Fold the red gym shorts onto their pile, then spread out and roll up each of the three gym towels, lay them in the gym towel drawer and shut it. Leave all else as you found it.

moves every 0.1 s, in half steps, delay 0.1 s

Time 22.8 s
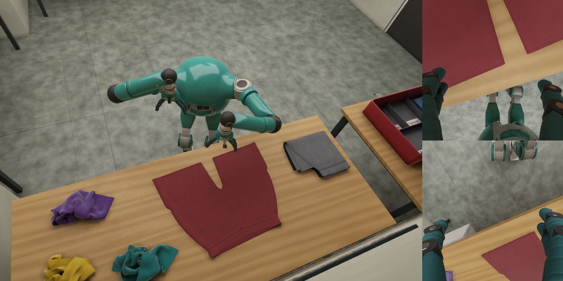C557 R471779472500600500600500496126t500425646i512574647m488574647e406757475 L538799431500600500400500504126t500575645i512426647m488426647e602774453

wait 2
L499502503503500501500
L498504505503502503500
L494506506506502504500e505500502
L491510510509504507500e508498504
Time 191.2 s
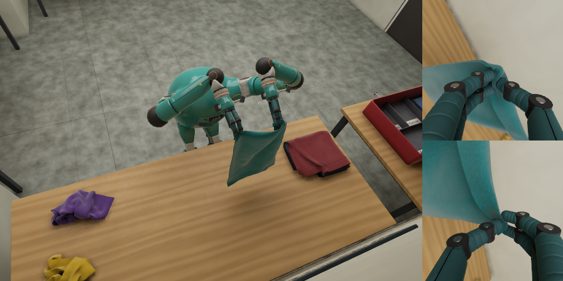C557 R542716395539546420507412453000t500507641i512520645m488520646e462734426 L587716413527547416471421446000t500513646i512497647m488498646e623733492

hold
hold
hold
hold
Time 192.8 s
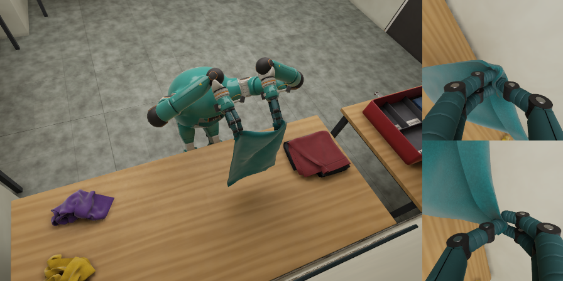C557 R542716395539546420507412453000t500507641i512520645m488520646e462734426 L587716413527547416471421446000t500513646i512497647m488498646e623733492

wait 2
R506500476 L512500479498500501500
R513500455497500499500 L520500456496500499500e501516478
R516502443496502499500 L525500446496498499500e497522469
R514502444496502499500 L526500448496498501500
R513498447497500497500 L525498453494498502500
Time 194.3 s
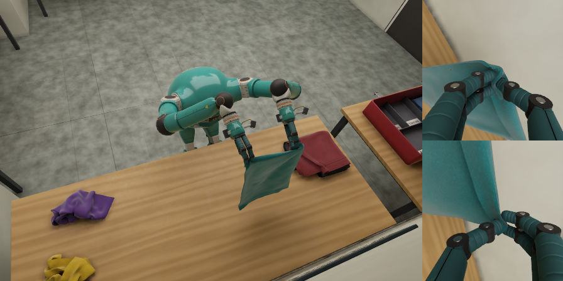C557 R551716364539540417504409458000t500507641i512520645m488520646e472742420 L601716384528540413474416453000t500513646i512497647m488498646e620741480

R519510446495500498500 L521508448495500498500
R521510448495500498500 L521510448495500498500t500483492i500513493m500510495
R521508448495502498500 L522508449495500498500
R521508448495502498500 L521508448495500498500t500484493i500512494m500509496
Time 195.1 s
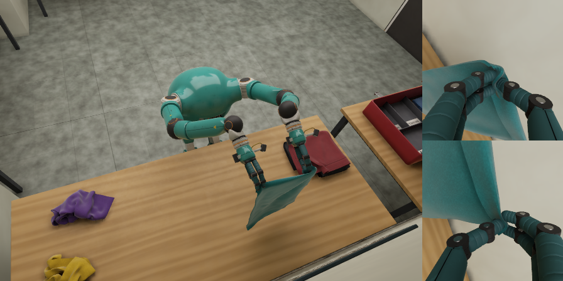C557 R560721343539535415501407463000t500507641i512520645m488520646e483746418 L609721363530535411472414457000t500513646i512498647m488498646e613746471

R497544510505500502500 L499544509505502502500e529514511
R492546520507498502500 L494544519507500502500
R486544533508498504500 L486540533508500504500t500483492i500513493m500510495
R482542538508498504500 L482540538508502504500t500480491i500515492m500512494
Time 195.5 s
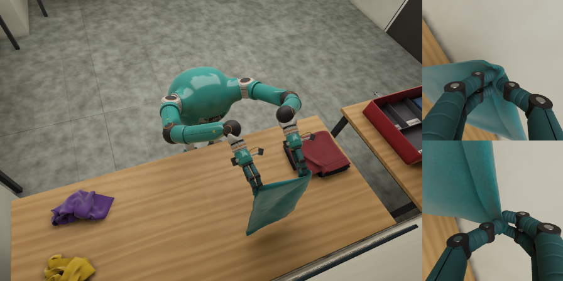C557 R559731345539538416502408460000t500507641i512520645m488520646e477751415 L609731365529538412473415454000t500513646i512498647m488498646e620749473

R483540540510498503500 L485540540510502503500t500478489i500517491m500515493
R484540538510500503500 L486542539510502503500t500475486i500519489m500517491
R484540538510500505500 L485542540510502505500t500473485i500521488m500519490
R485542540510498505500e470506498 L485542540510500505500t500471482i500523486m500520488
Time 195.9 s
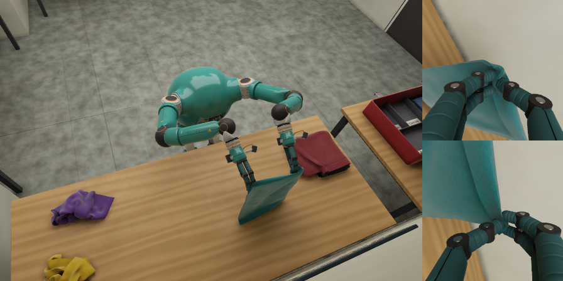C557 R555741354539544419505411455000t500507641i512520645m488520646e470754413 L605740374527544414474417450000t500512646i512498647m488498646e627752477

R483544542512498504500 L485542540512500504500
R481544541513498506500 L483544542512502504500t500473484i500522487m500518489
R483544540513498506500 L485544541513502506500t500472484m500519489
R483544540512498504500 L485544541513502506500t500475486i500520489m500517491
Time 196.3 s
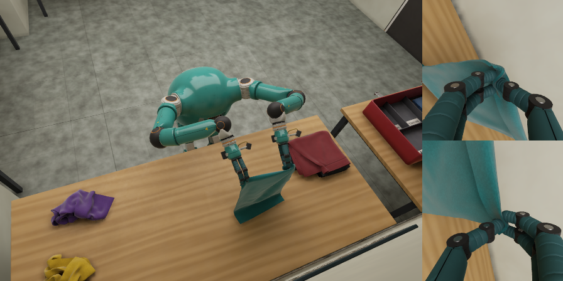C557 R551750363538551423509415448000t500507641i512520645m488520646e464756412 L601749383525551418476421444000t500512645i512498647m488498646e631754480

R483542540512498504500 L483544542512502504500t500472484i500522487m500519489e514502516
R483544540513498506500 L483544542512502504500t500475486i500520489m500517491
R483544542513500506500 L483544542512502504500t500472484i500522487m500519489
R483544542512500504500e479504501 L485546540512502504500t500471483i500523486m500520488
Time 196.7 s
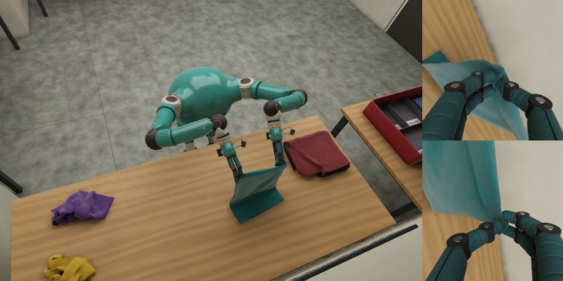C557 R548760372538559429512420441000t500507641i512520645m488520646e459758411 L598759392522559422478425437000t500512645i512498647m488498646e635756484

R483546540512498504500 L485546540513502506500
R483546540513498506500 L483544542513502506500t500476487i500519489m500516491
R485544540513498506500 L483546542512502504500t500480490i500516492m500513493
R486542537512498504500 L486544539512500504500t500482492i500514493m500511495
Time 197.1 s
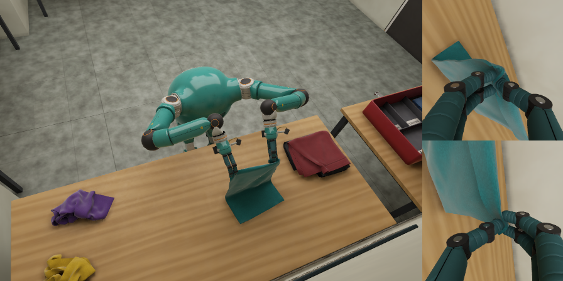C557 R544770381536566434516426434000t500506641i512520645m488520646e455760411 L594769401518566427480430431000t500512645i512498647m488498646e639758487

R485544535512498504500 L487546534512500504500t500485493i500512494m500509495
R483544536512498504500 L486546533512502504500
R485546535512498504500 L487544534512502504500m500509495
R487546534511498507500 L487544534513502506500
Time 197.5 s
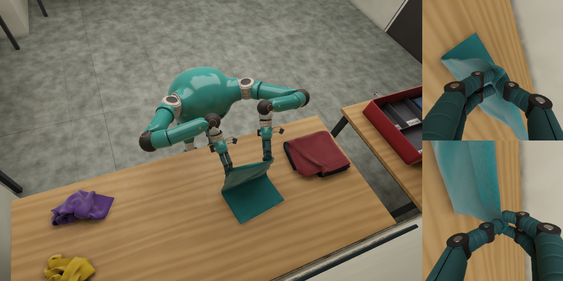C557 R541780389535573441519433428000t500506641i512520645m488520646e451763411 L591779409516572433481435426000t500512646i512497647m488497646e641761488

R487544534511498507500 L487544534513502506500
R487544534512498504500e490506502 L487544534512502504500m500510496e508504510
R487544534512500504500e490504502 L487544534512502504500
R487544534512498504500 L485544535512502504500
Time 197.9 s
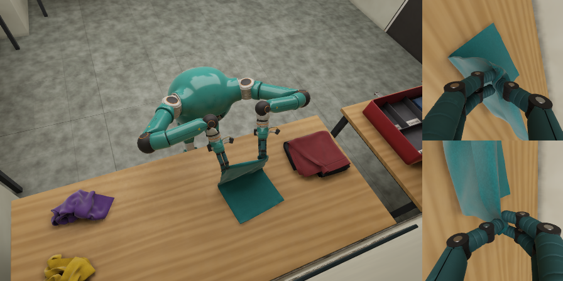C557 R538790397533579447522440424000t500506641i512520645m488520646e449765411 L588789417512579439482442421000t500512646i512497647m488497646e643763490

R486544533513498506500 L486546533512502504500
R484544533513498506500 L486544533512502504500
R484544533512498504500 L487544534513502506500
R485544535513498506500t500519486 L485544535512502504500
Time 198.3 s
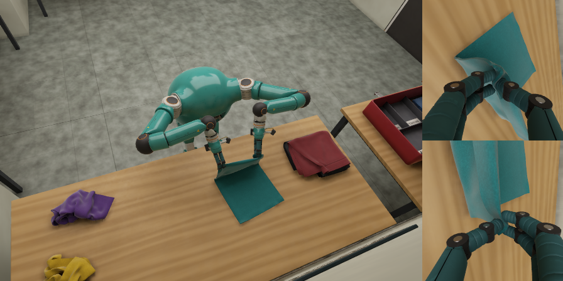C557 R535800405530584455525447419000t500506641i512520645m488520646e447768411 L585799425509584446483448416000t500512646i512497647m488497646e644765491

R485542535512498509500 L485544535513500502500
R485544535512498510500 L485542535515500501500
R485542535512500510500 L485542535515502501500
R486542537512500510500 L486542537515502501500
